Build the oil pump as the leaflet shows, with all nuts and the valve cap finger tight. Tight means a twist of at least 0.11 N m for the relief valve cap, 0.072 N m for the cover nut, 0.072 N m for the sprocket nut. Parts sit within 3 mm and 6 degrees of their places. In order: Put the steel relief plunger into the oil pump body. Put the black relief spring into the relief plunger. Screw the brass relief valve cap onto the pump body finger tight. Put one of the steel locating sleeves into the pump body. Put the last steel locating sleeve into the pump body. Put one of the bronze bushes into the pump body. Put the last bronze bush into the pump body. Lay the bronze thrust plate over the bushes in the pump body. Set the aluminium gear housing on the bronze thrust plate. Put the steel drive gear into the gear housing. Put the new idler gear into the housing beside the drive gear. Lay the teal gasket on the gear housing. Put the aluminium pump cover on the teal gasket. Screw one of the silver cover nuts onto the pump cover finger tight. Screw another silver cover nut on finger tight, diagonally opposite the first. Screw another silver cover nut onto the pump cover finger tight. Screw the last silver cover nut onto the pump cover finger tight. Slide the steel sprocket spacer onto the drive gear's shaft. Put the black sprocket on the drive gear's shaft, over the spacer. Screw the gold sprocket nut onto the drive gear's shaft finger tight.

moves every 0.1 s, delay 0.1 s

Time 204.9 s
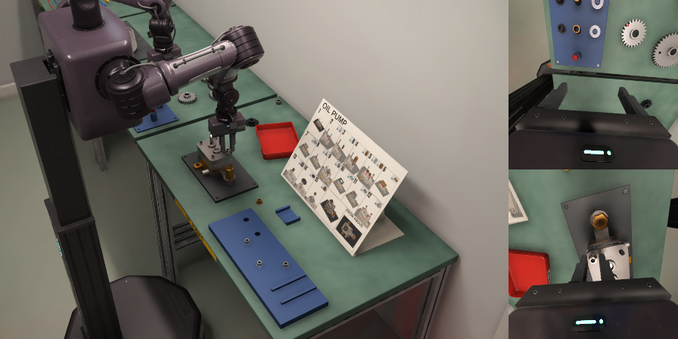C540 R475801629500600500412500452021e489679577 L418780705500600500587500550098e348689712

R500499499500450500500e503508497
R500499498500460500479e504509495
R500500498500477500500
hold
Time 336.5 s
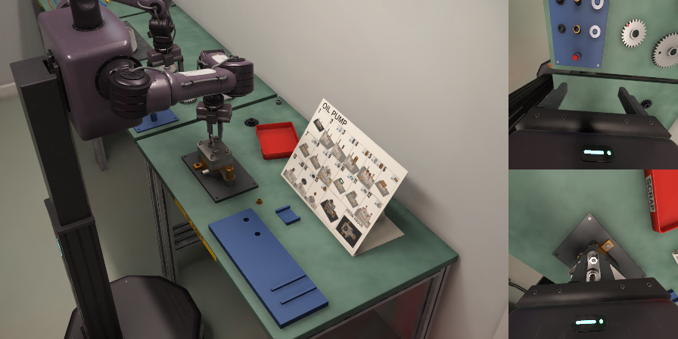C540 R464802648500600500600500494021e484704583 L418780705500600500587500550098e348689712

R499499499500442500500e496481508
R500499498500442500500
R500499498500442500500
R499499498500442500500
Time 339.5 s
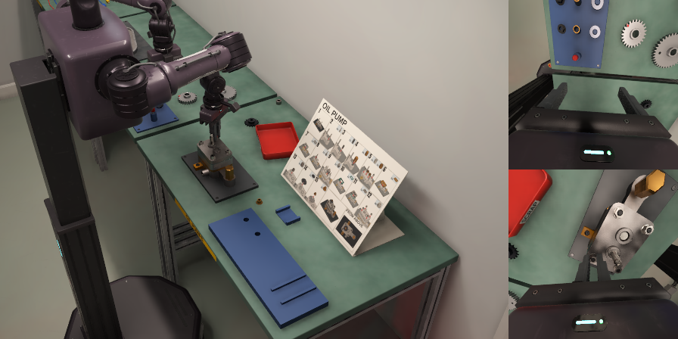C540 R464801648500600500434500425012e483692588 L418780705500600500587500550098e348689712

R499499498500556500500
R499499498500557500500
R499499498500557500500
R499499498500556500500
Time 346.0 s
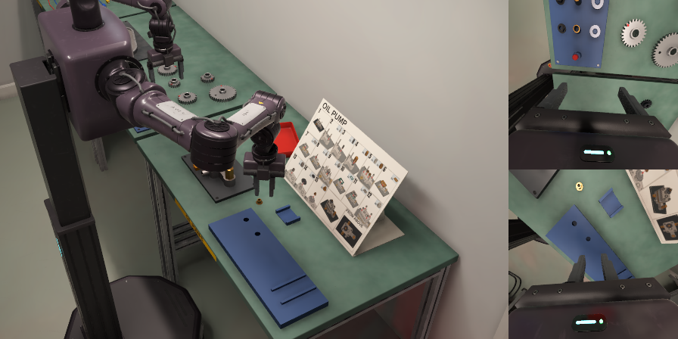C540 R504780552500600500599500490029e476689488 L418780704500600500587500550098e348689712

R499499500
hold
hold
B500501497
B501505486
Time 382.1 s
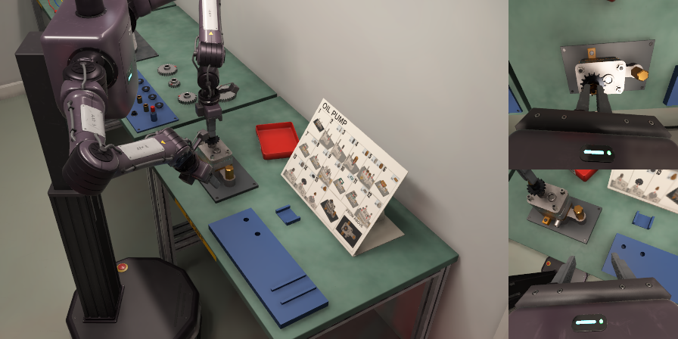C540 R461785578532580550584500446073e417698479 L461791639500600500515500401012e459680701

R490503557517499489500 L499500500499557499500
R489503557517498489500 L499500500499557499500e500499499
R489503555516498490500 L499501500500557500500e500505502
R489503555515499490500 L499501500500557500500
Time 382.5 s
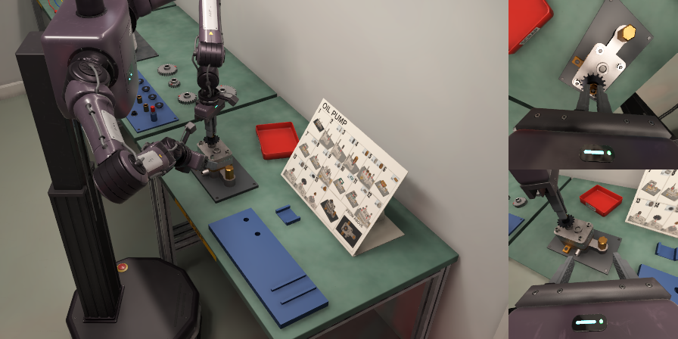C540 R458786600540563566585500448073e427709486 L461791639500600500442500418012e459680701

R491503553514499491500 L498500501499557500500e499501502
R495506546512499493500 L498500501499557500500e499502502
R499508539509499494500 L498500501500557500500
R504510531505499496500 L498500500500557500500e500502501
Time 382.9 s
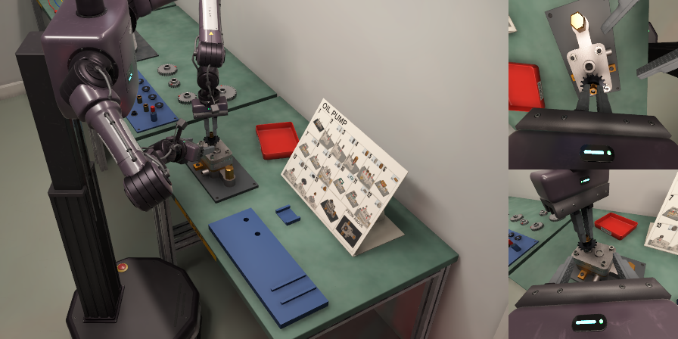C540 R455789623546543578586501449073e436728501 L461791639500600500400500493012e459681701

R507512524 L498501500500557500500
R509511520e510509521 L498500501500557500500
R509510518e510507519 L498500501500553500500
R508508516500500500500e507506516 L499500501500532500500
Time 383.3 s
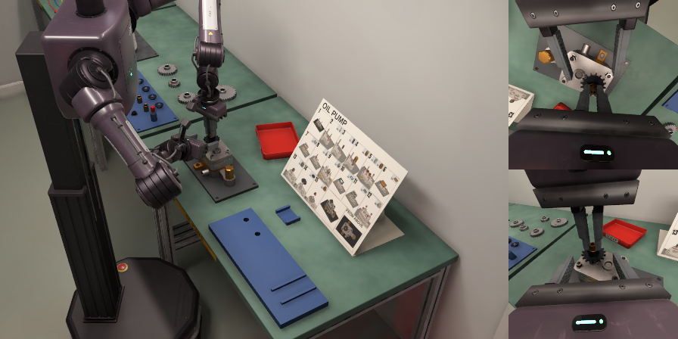C540 R459794635547538580587500450073e440737514 L461791639500600499438501578012e459679700

R506505513 L499500500501511500500
R504503509
R502502505500500500460
R500501502500500500460
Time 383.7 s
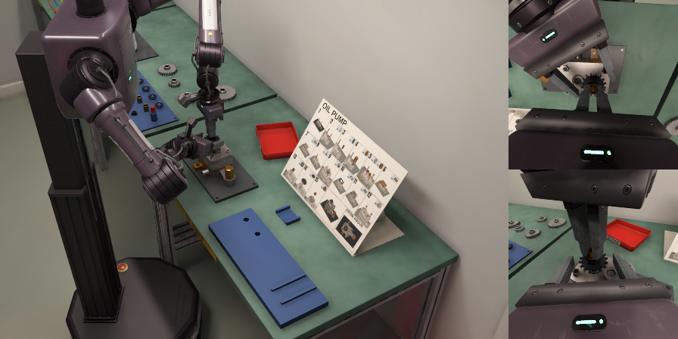C540 R462796641547538580586500450073e442738518 L461791639500600500454500589012e459678699

R499500501500500500460
hold
L499500501500500500500
R499500499500500500460
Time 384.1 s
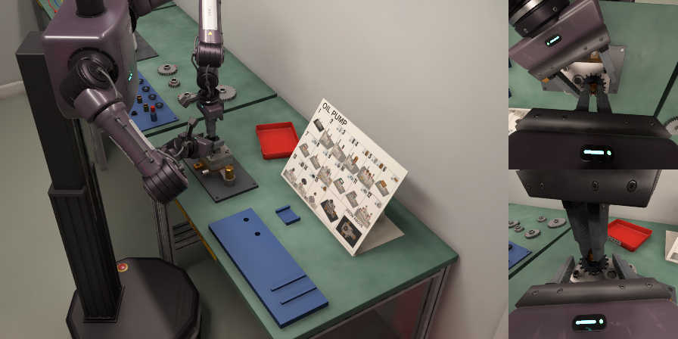C540 R462797641547538580586500450065e442738518 L461791639500600500454500589012e459678699

R499500500500500500460
R499500500500500500490
R499500500500500500490
R499500500500500500490
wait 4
L498500500500500500514
hold
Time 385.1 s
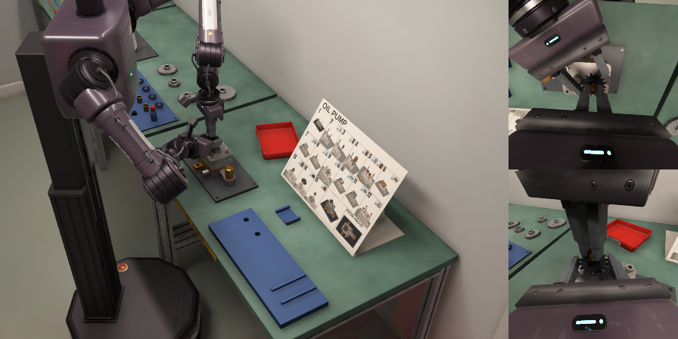C540 R462797641547537580586500450053e442738518 L461791639500600499454500589012e459678699

hold
L499500500
hold
hold
L499499500500487500500
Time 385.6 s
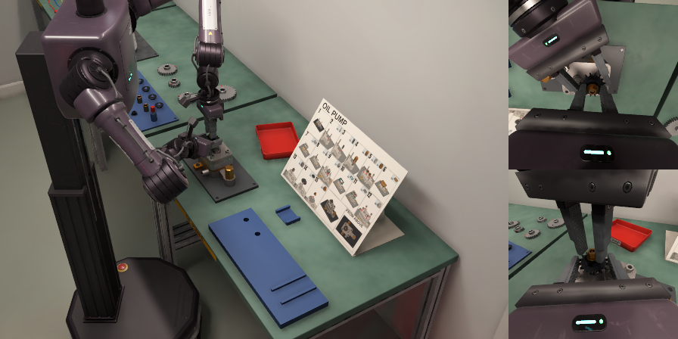C540 R462797641547537580586500450053e442738518 L461791639500600500454500589026e459678699

L499499500500463500500
L500499500500447500500
L500499501501442500500
L499499500501442500500
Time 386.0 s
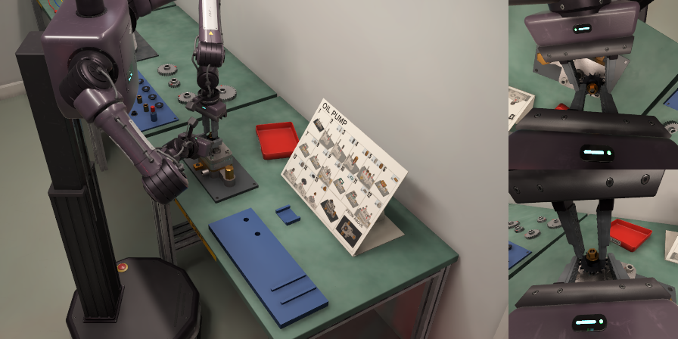C540 R462797641547537580586500450053e442738518 L461791639500600499418500557026e458681702

L499500499500442500500e498510505
L499500500500442500500
L499499500500442500500
L499499500500441499500e498510504
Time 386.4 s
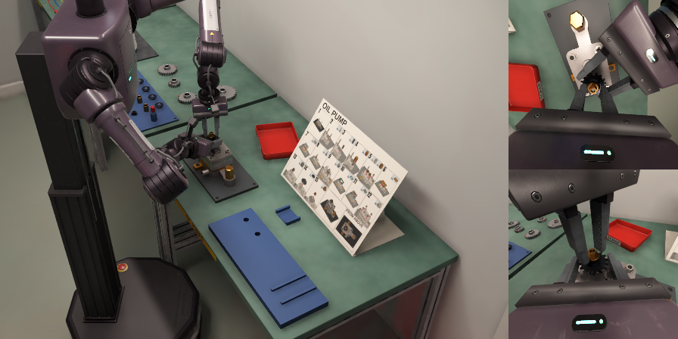C540 R462797641547537580586500450053e442739518 L461791639499600500404499472026e457686704

L499500500501441500500
L499500499500442500500
L499500500500442500500e498507503
L499499500500442500500
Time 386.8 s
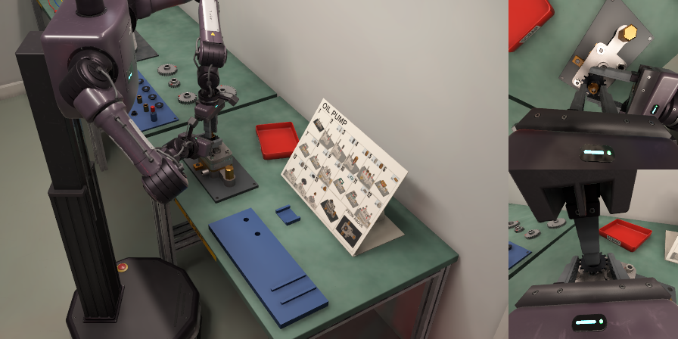C540 R462797641547537580586500450053e441738518 L461791639500600500473500404026e456692706

L499499500500442500500
L498500500500442500500
L499500500501441500500e500506501
L499499499501441500500e504495496
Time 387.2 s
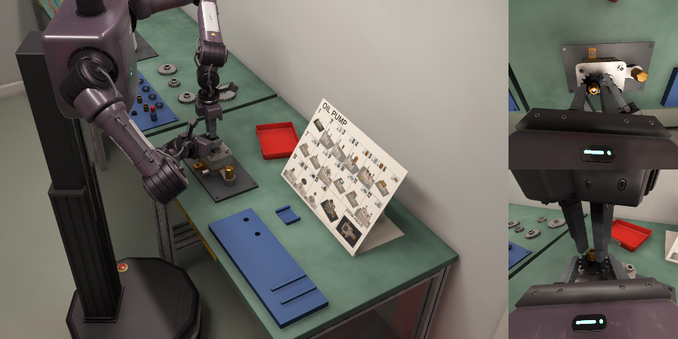C540 R462797641547537580586500450053e441738518 L461791639500600499549499413026e455695708

L499499499500442500500
L499499499500442500500e499504502
L498500501500442501500e500500499
L499500500500442500500e502495497
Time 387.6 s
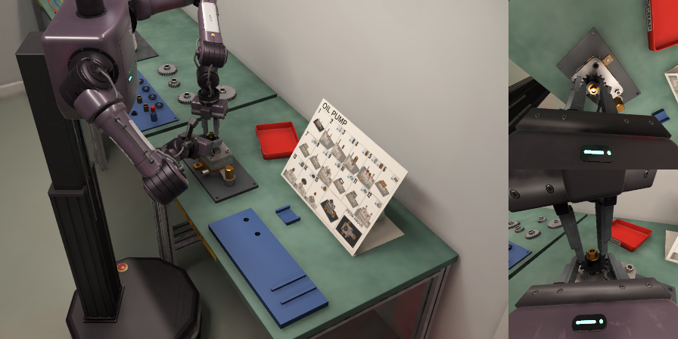C540 R462797641547537580586500450053e442739518 L461791639500600500599500484026e455695707

L500499499500442500500
L499499500500446500500
L499500500500453500500e501498498
L498500500500468500474
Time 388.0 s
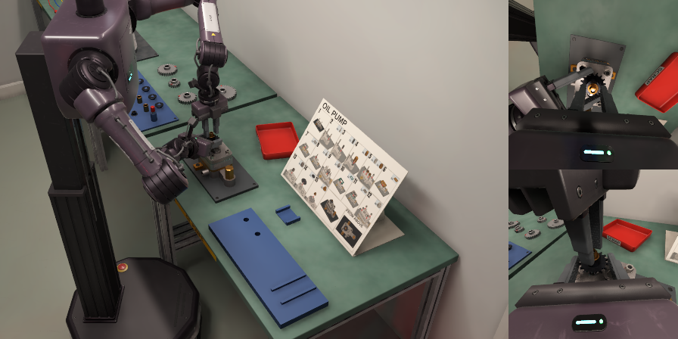C540 R462797641547537580586500450053e442738518 L461791639500600500570500572026e455695707

L499499500500486500500e501496498
hold
hold
hold
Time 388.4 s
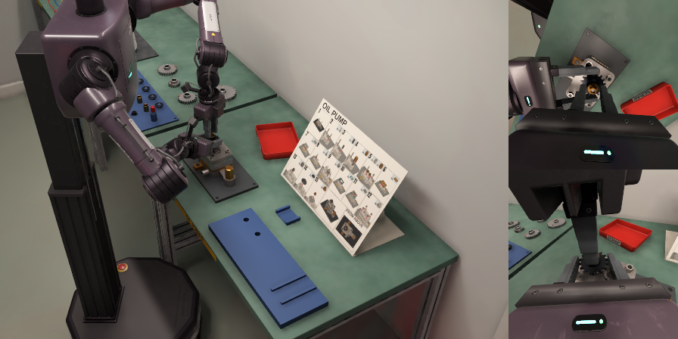C540 R462797641547537580586500450053e441738518 L461791639500600500554500584013e455694707

hold
hold
hold
L499500500500525500500
L499500500500550500500e503492495
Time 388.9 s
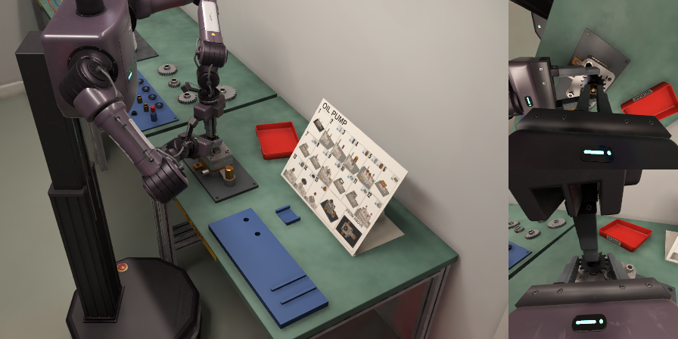C540 R462797641547537580586500450053e441738518 L461791639500600499566501575012e455693707

L499500500500557500500
L499500500500558500500
L499500500500558500500e504490494
L498500500500558499500
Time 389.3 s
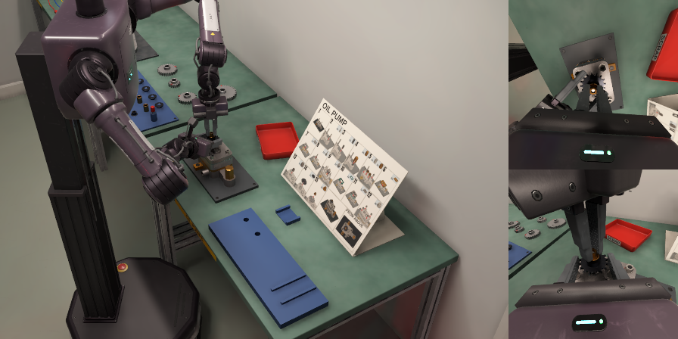C540 R462797641547537580586500450053e442739518 L461791639499600500600501507012e456691706

L498500500500559499500
L499500500500559500500e503489495
L499500500500558500500
L498500500500558500500
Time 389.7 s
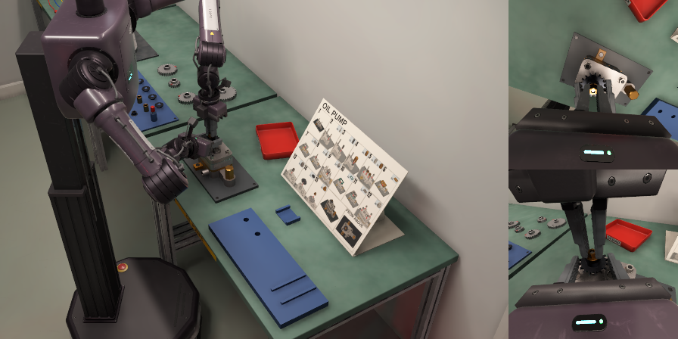C540 R462797641547537580586500450053e442738518 L461791639500600500559500419012e458685703

L498500500500558500500e503489493
L498500500500558500500
L498500500500559500500e501497499
L498500501500559500500
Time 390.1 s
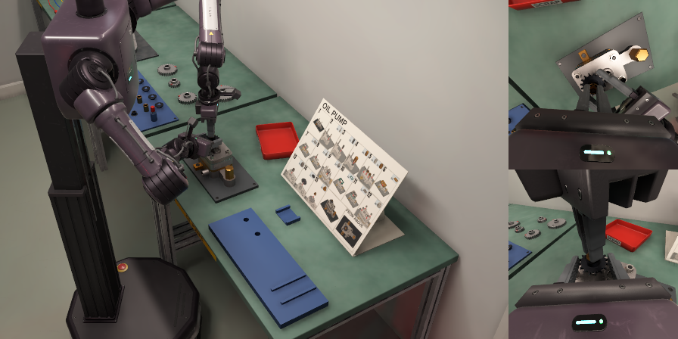C540 R462797641546537580586500450053e442739518 L461791639500600500473500404012e459681701

L498500501500558500500e500500501
L498500501500558500500e499504503
L498500501500558500500
L499500501500558500500e500500501
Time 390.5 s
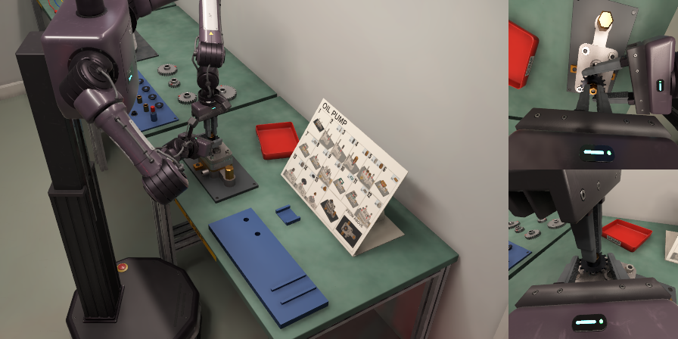C540 R462797641547537580586500450053e442739518 L461791639500600500408500461012e459681701

L499500501500558500500
L499500501500559500500e500499500
L499500501500558500500e499503503
L499500501500557500500
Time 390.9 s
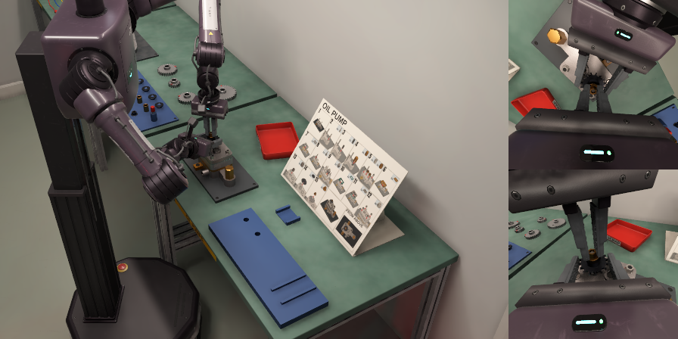C540 R462797641547537580586500450053e442739518 L461791639500600500407500537012e459681701

L499500501500550500500
L499500501500540500514
L499500501500523500500
hold
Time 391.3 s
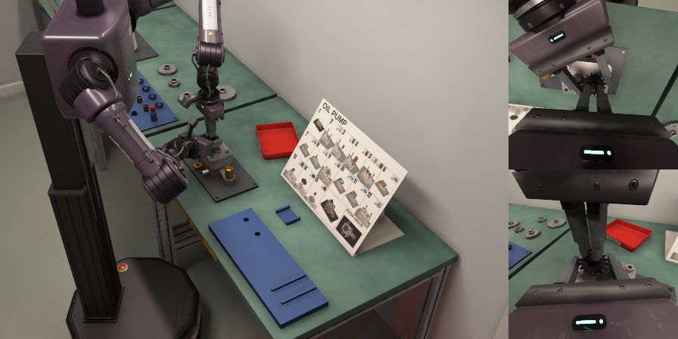C540 R462797641547537580586500450053e442738518 L461791639500600499453500588012e459679700

hold
hold
hold
L499499499500496500500
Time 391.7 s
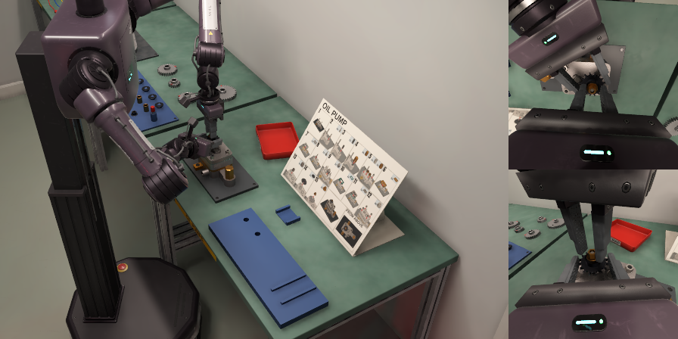C540 R462797641547537580586500450053e442738518 L461791640500600500454500589026e459679700

L499499499500475500500
L499499500500453500500
L499499500501444500500
L499500500501442500500e500509502
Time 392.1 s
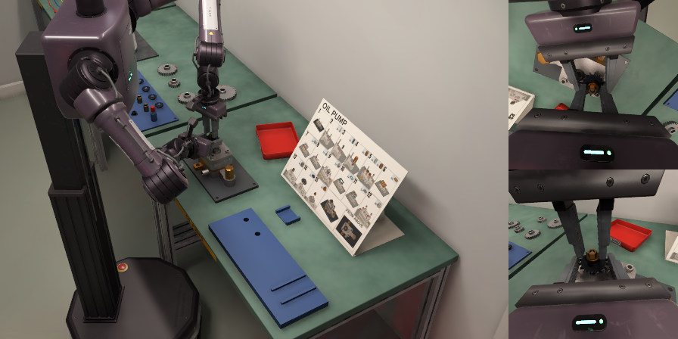C540 R462797641547537580586500450053e442738518 L461791639500600500412500547026e458683702

L499500500500442500500
L499499500500441500500
L499500500500441500500
L500500500500442499500e498509503
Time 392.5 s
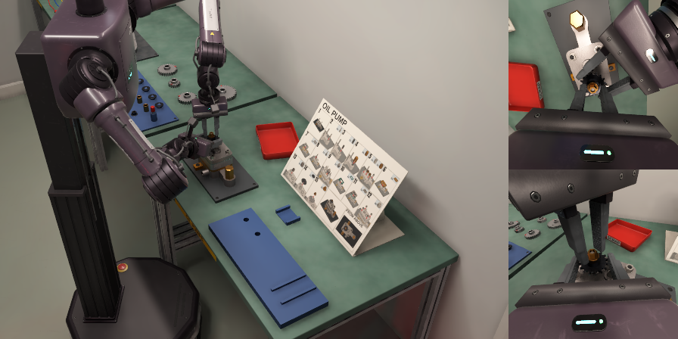C540 R462797641547537580586500450053e441738518 L461791639499600500408499460026e457688705

L499499500500442500500
L498499500500442500500
L499500499501442500500
L499500499501442500500e500509501
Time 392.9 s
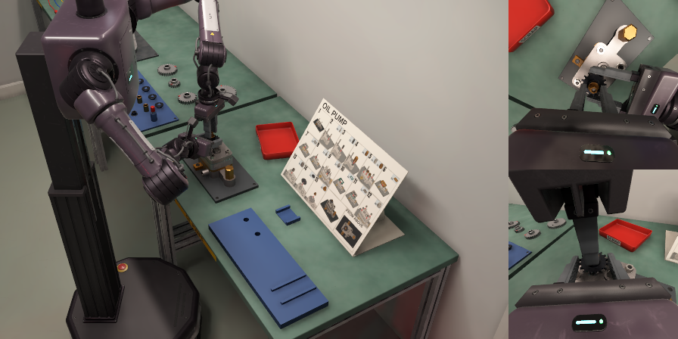C540 R462797641547537580586500450053e442739518 L461791639500600500473500404026e456692706

L499499500500442500500
L499500500500441500500e498507503
L499500500500441500500
L499499500500442500500e500501498
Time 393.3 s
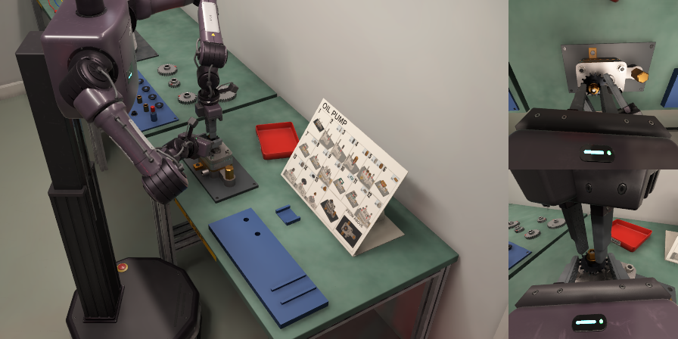C540 R462797641547537580586500450053e442739518 L461791639500600500559500419026e455695707

L499499500500442500500e501497498
L499499499500442500500
L499500500500442500500e499505500
L499500500500441500500e502495498
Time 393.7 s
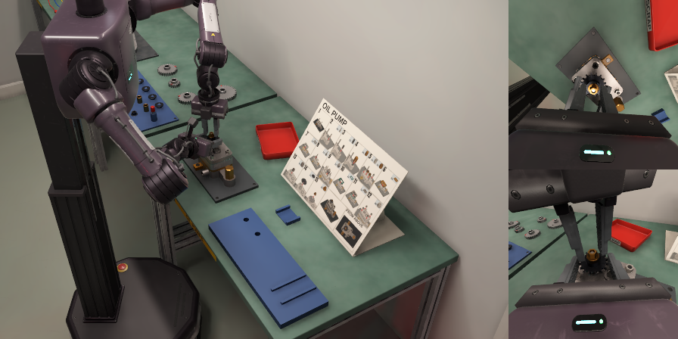C540 R462797641547537580586500450053e442738518 L461791639500600499600500495026e455696708

L499499500500442501500
L499499499500443501500e500503500
L498500500500449500500e501498498
L498500500501460500474e503495498
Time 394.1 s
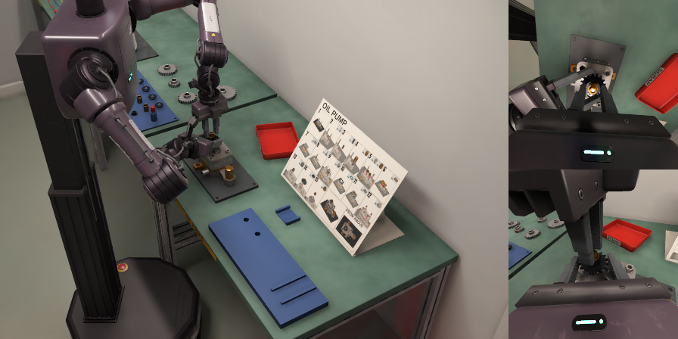C540 R462797641547537580586500450053e442738518 L461791639500600500569500572026e455695707

L499499500500477500500
hold
hold
hold
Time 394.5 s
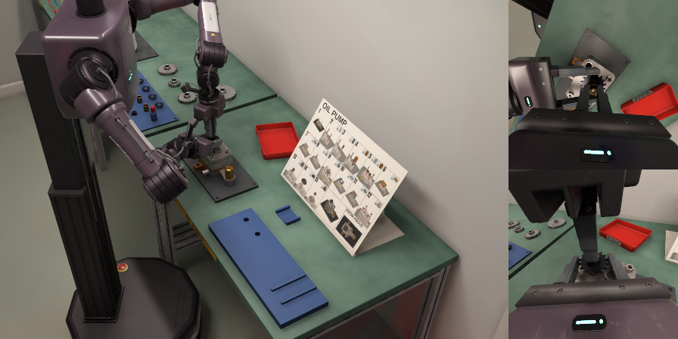C540 R462797641547537580586500450053e442739518 L461791639500600499553501585012e455694707

hold
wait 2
L499500500500525500500
L499500500500550500500e503491494
L499500500500557500500
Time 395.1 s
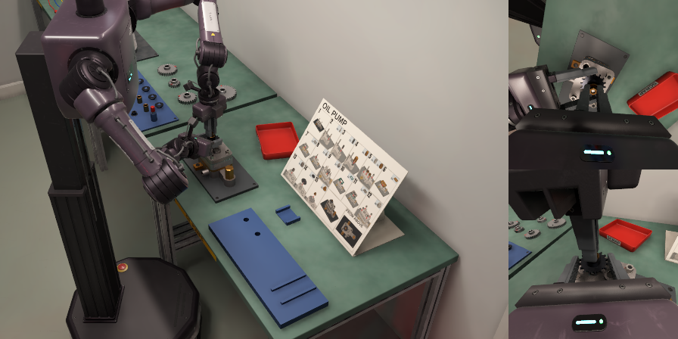C540 R462797641547537580586500450053e442738518 L461791639500600499574501567012e455694707

L499500500500558500500
L499500500500558499500e504491495
L499500500500558499500
L499500500500558500500
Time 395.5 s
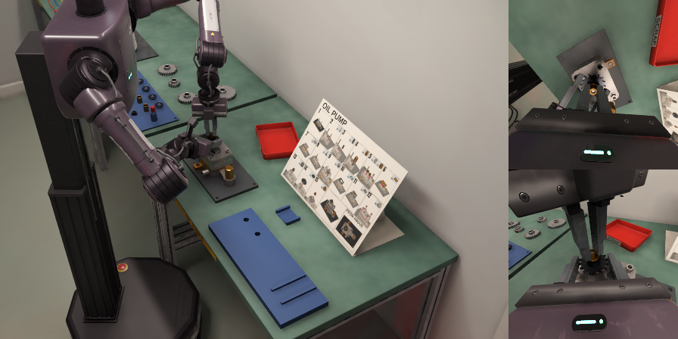C540 R462797641547537580586500450053e441738518 L461791639500600500599500485012e456689705

L499500500500559500500e504490492
L498500500500559500500
L498500500500558499500
L498500500500558500500e503489494
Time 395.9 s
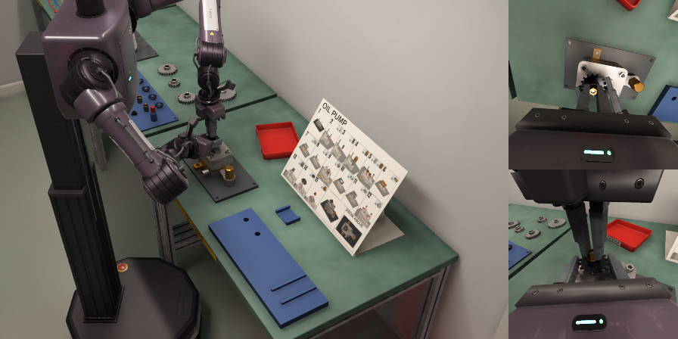C540 R462797641547537580586500450053e442739518 L461791639500600500550500413012e458685703

L498500500500558500500
L498500500500558500500e501497498
L498500501500559500500
L498500501500558500500
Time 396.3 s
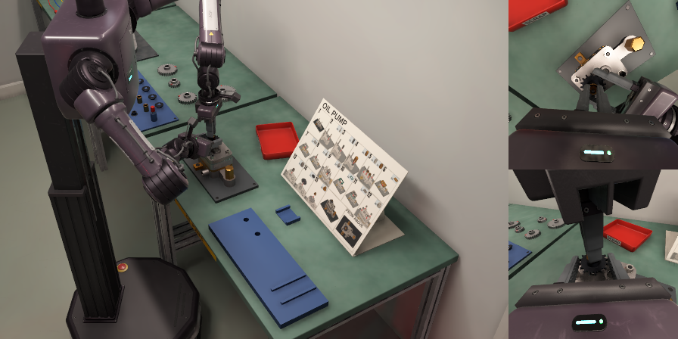C540 R462797641546537580586500450053e442739518 L461791639500600500453500412012e459681701

L498500501500558500500e500502501
L498500501500558500500
L498500501500558500500e500504501
L498500501500559500500
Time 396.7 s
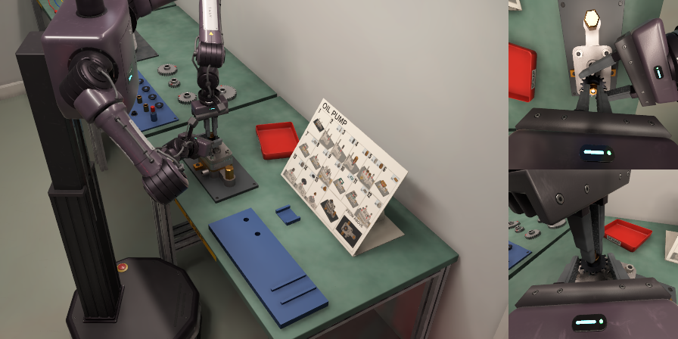C540 R462797641547537580586500450053e442739518 L461791639500600499404500470012e459681701

L499500501500558500500e500500500
L499500501500558500500e500502500
L499500501500557500500
L499500501500550500500
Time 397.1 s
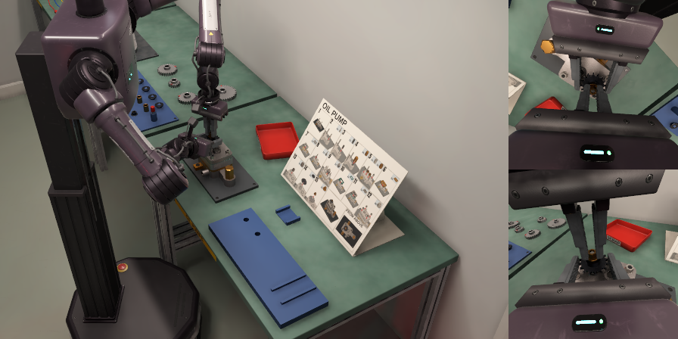C540 R462797641547537580586500450053e442739518 L461791639500600499417500556012e459681701

L499500501500541500514
L499500501500524500500
hold
hold
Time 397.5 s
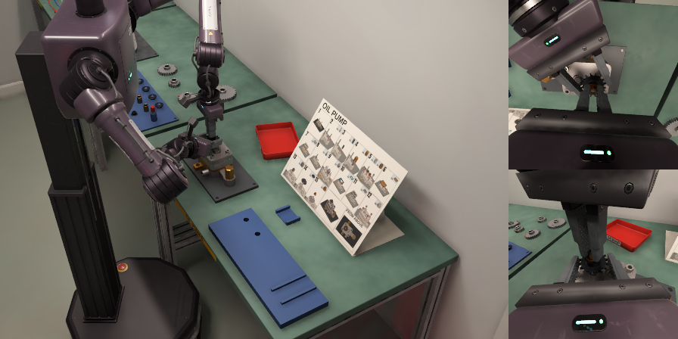C540 R462797641547537580586500450053e442738518 L461791639500600499454500589012e459679700

hold
hold
L499499500500496499500
L499499499500475500500
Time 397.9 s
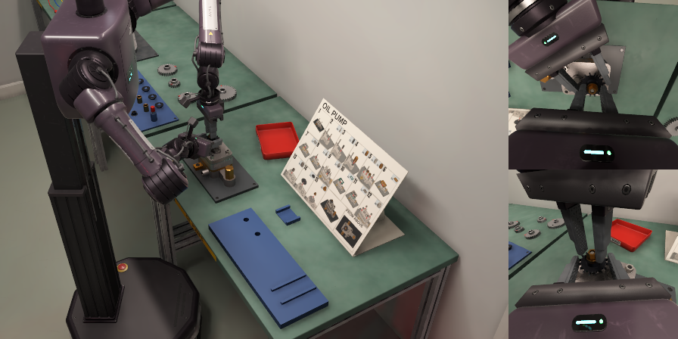C540 R462797641547537580586500450053e442738518 L461791640500600500452500588026e459679700

L499499499500453500500
L500500500501443500500
L499500500500441500500
L499499500500442500500
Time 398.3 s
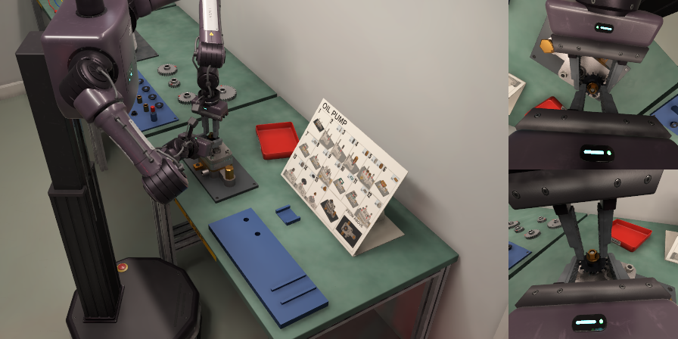C540 R462797641547537580586500450053e442738518 L461791639500600500403500526026e458684703

L499499500500442500500e498509504
L499500500500441500500
L499500500500442500500
L499499500501442500500
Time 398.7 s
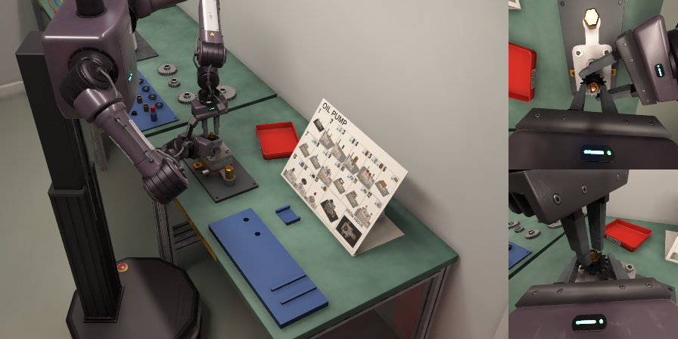C540 R462797641547537580586500450053e442739518 L461791639500600499413499450026e457687705

L499499500501442500500e500508502
L499500499500442500500
L499500499500442500500
L499500500500442500500e498507503
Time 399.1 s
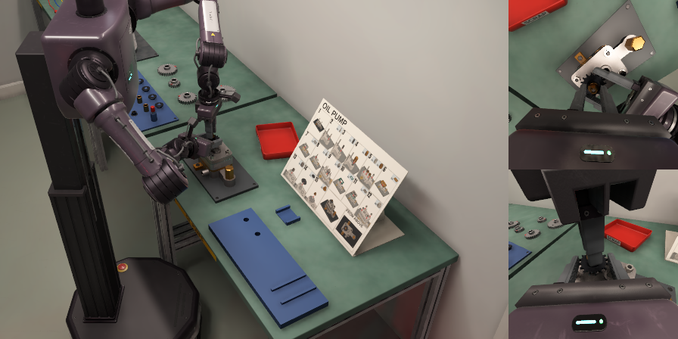C540 R462797641547537580586500450053e442738518 L461791639500600500495500400026e456693707

L499499500500442500500
L499499500501442500500
L499500500501441500500e501502500
L499500499500442500500e502496498
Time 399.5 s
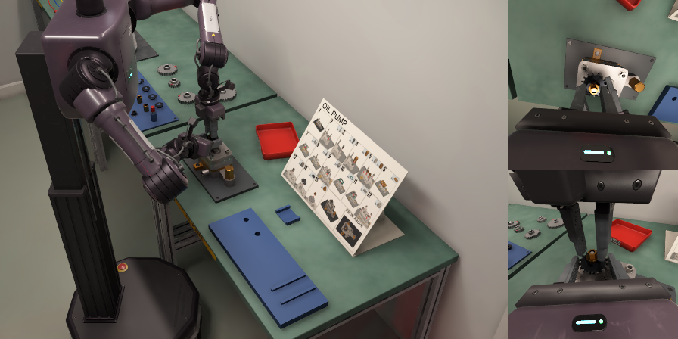C540 R462797641547537580586500450053e442738518 L461791639500600500576500434026e455695707

L499499500500442500500
L498499500500442500500e500500500
L498500500500441500500e502495498
L499500499500442500500
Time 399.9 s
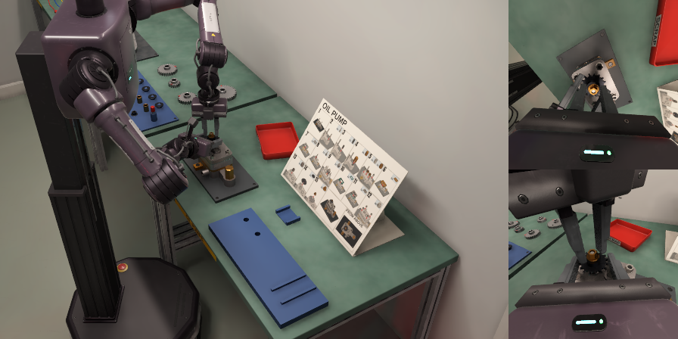C540 R462797641547537580586500450053e442738518 L461791639500600500600500507026e455695707

L499499500500443501500
L499499500500450501500e501497499
L499500500500460500474
L499499500500477500500e501496498
